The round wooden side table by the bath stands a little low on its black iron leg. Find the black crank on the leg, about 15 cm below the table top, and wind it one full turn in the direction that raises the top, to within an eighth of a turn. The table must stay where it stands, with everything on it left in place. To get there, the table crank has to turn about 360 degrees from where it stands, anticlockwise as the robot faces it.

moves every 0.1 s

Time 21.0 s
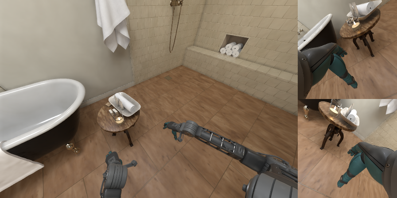C545 R540680341500600500437500577096t515488623i521606624m504606625r487607622e630623270 L455671289500600500563500423096t515512623i521394624m504394625r487393622e453652185

hold
Rt507504501i500503499m500501500
Rt537527501i501509496m500509499r500504499
Rt558557487i503525486m500522495r499513495
Rt552582467i505531479m500539482r497528485
Rt512589453i505531475m500536479r495531480
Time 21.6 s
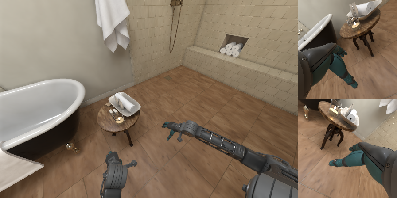C545 R540680341500600500437500577075t573538613i524627613m504629620r486620617e630623270 L455671289500600500563500423096t515512623i521394624m504394625r487393622e453652185

Rt487564463i503517483
Ri501503496m501507493r498509492
Rt487511495i501500500m501499501r500503497
Rt493498506i501492508m500473517r501489509
Rt491489513i502484513m500417515r503441520
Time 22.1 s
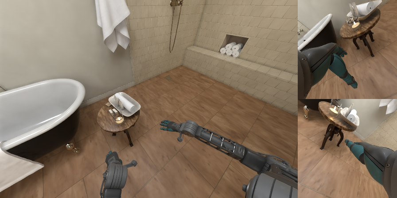C545 R540680341500600500437500577026t559601578i527639603m505645609r483640602e630623270 L455671289500600500563500423096t515512623i521394624m504394625r487393622e453652185

Rt484482516i502479515m501394474r506401493
Rt477481515i502483511m501420446r506411452
Rt481490505i501489505r504453439
Rt489497499i501496501
Rt497498498i500497500m500500493
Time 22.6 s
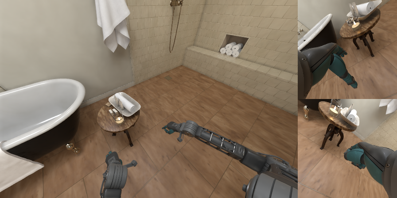C545 R540680341500600500437500577000t534581595i529611622m505540571r490537565e630623270 L455671289500600500563500423096t515512623i521394624m504394625r487393622e453652185

Rt500498501i500501499m500501494r500501497
R501502500502499499500t500499500
R503504500504497497500t500498500i500503498
R505507500506496495500
R506509501507496494500
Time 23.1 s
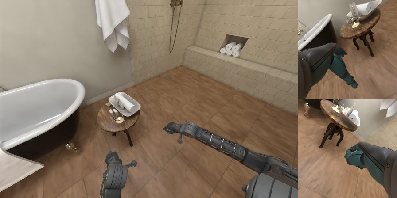C545 R542682341504600506434498575000t533578594i528606624m505541564r490538559e630623269 L455671289500600500563500423096t515512623i521394624m504394625r487393622e453652185

R507510502508495494500i501504498
R507510502508495493500
R508511502509494492500
R509513502510494492500
R510514502511494492500
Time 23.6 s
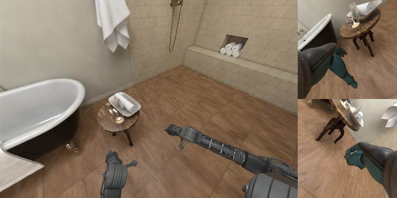C545 R547688343516596523426496567000t533578594i528606624m505541564r490538559e631623266 L455671289500600500563500423096t515512623i521394624m504394625r487393622e453652185

R509514501511493492500
R509515501511493491500
R510515502512493490500
R511515502512492490500
R512516502512492491500
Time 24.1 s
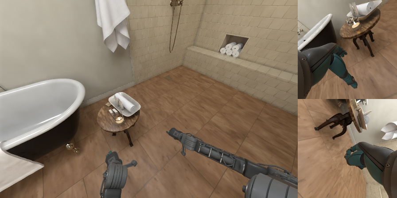C545 R552695345527585546417496556000t533578594i528606624m505541564r490538559e630626260 L455671289500600500563500423096t515512623i521394624m504394625r487393622e453652185

R512516502513492491500
R511516502513493490500
R511517502513493490500
R512517502513492490500
R513517502512492490500
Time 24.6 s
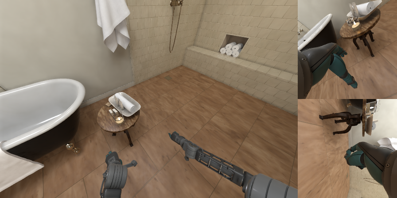C545 R559703347532565569409500542000t533578594i528606624m505541564r490538559e626633249 L455671289500600500563500423096t515512623i521394624m504394625r487393622e453652185

R513517502512492490500
R512516503513492490500
R511515504513493490500
R510512505512494491500
R509512502509494492500
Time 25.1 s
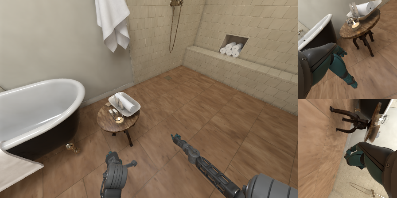C545 R566711350531541586405508530000t533578594i528606624m505541564r490538559e606645230 L455671289500600500563500423096t515512623i521394624m504394625r487393622e453652185

R508514499507495493500
R508514500508495493500
R508514502509494493500e459509502
R510513503510494492500e480506510
R512511504510494492500e491505513
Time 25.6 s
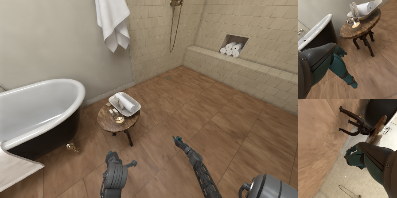C545 R570718351525523594404517522000t533578594i528606624m505541564r490538559e578653225 L455671289500600500563500423096t515512623i521394624m504394625r487393622e453652185

R510510503509495493500e497504513
R507510502508495493500e502503513
R506509502507496494500e504502513
R507508503506496495500e504502513
R506505502504497496500e502501510
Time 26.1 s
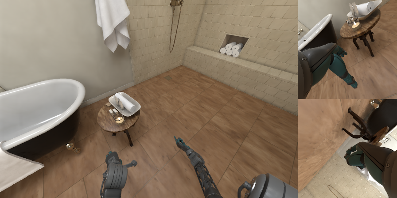C545 R574722352518506598405525516000t533578594i528606624m505541564r490538559e579655232 L455671289500600500563500423096t515512623i521394624m504394625r487393622e453652185

R503502501e501500504
Re501500500
hold
hold
hold
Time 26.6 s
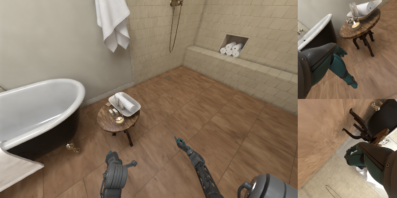C545 R575723353517504598405527516000t533578594i528606624m505541564r490538559e579655233 L455671289500600500563500423096t515512623i521394624m504394625r487393622e453652185

hold
L499500499 B500499500
L498500498 B500498500
L497500498 B500496500
L496500497 B500494500
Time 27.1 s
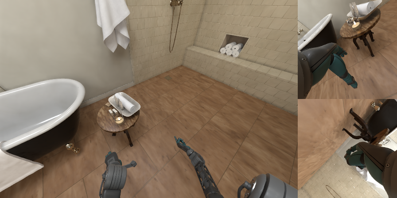C545 R574723352517505598405527516000t533578594i528606624m505541564r490538559e579655233 L455671288500600500563500423096t515512623i521394624m504394625r487393622e453652184

L495500496 B500493500
L494500496 B500492500
L493500495 B500491500
L492500493 B499489500
L491500492 B499488500
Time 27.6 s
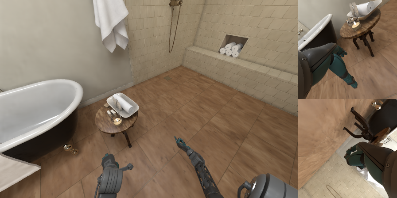C545 R574723353517505598405527516000t533578594i528606624m505541564r490538559e579655233 L451671285500600500563500423096t515512623i521394624m504394625r487393622e451653181

L491500492 B500487500
L489500492 B500486499
L488500492 B500486499
L488500491 B500485500
L487500490 B500484500
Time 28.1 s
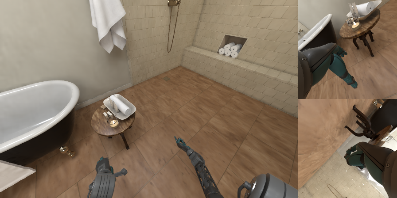C544 R574723353517505598405527516000t533578594i528606624m505541564r490538559e579655233 L445671281500600500563500423096t515512623i521394624m504394625r487393622e448652175

L488500490 B500484500
L488500491 B499484500
L487500490 B499483500
L487500489 B500483500
L487500490 B500484500
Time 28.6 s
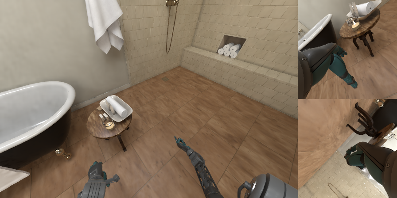C545 R575723352517505598405527515000t533578594i528606624m505541564r490538559e579655233 L438671275500600500563500423096t515512623i521394624m504394625r487393622e445652170

L487500491 B500484500
L487500490 B500484500
L488500490e491496489 B499485500
L489500491 B499486499
L489500491 B500486499
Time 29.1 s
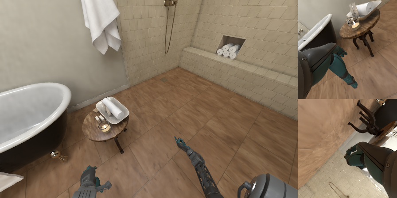C545 R575723353517505598405527516000t533578594i528606624m505541564r490538559e579655233 L431671270500600500563500423096t515512623i521394624m504394625r487393622e441650163

L489500492 B500487500
L490500494 B500488500
L492500494 B500489500
L493500493 B500490500
L493500494 B500492500
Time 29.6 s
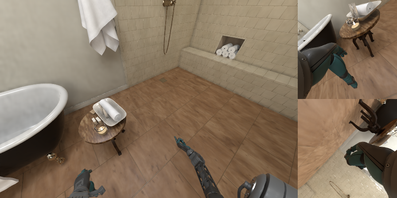C545 R575723353517505598405527516000t533578594i528606624m505541564r490538559e579655233 L426671266500600500563500423096t515512623i521394624m504394625r487393622e439649159

L493500496 B500493500
L495500497 B500494500
L497500497 B500496500
L498500498 B500497500
hold
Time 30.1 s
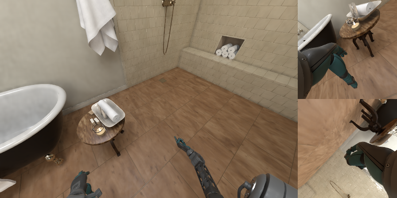C544 R575723353517505598405527516000t533578594i528606624m505541564r490538559e579655233 L424671264500600500563500423096t515512623i521394624m504394625r487393622e438648157

L499500499
B500500501
L500500501 B500500503
L502500503500501500500 B500500505
L503500504 B500500506
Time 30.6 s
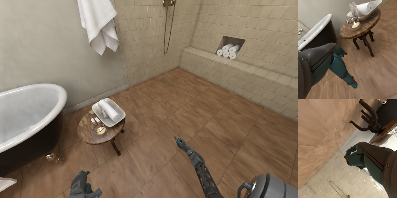C545 R575723353517505598405527516000t533578594i528606624m505541564r490538559e579655233 L424671265500600500563500422096t515512623i521394624m504394625r487393622e438648158

L503500505500501500500 B500500506
L504500506500502500500 B500500507
L505500507500502500500 B500500509
L505500508500502500500 B500500511
L506500508500502500500 B500500512
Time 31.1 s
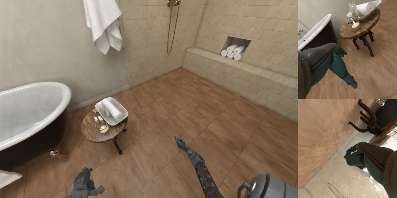C545 R575723353517505598405527516000t533578594i528606624m505541564r490538559e579655233 L427671268500600500560500420096t515512623i521394624m504394625r487393622e438649161

L506500508500503500500 B500500512
L507500509500503500500 B500500513
L508500510500503500500 B500500515
L508500511500503500500 B500500516
L508500511500503500500 B500500517
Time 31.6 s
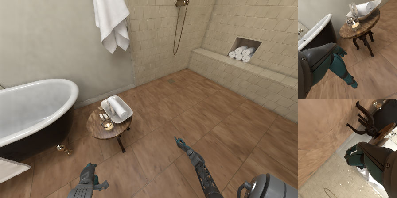C545 R575723353517505598405527516000t533578594i528606624m505541564r490538559e579655233 L430671273500600500556500417096t515512623i521394624m504394625r487393622e439649166

L509500512500504500500 B500500518
L510500512500504500500 B500500518
L511500512500504500500 B500500519
L512500513500504500500 B500500520
L512499513501504500500 B500500521
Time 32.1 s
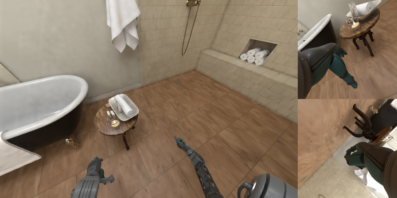C545 R575723353517505598405527516000t533578594i528606624m505541564r490538559e579655233 L436671280500600500550500413096t515512623i521394624m504394625r487393622e440650172

L512500513500504500500 B500500522
L513500514500504500500 B500500522
L514500514500505500500 B500500522
L515500514500505500500 B500500523
L515499514500505500500 B500500524
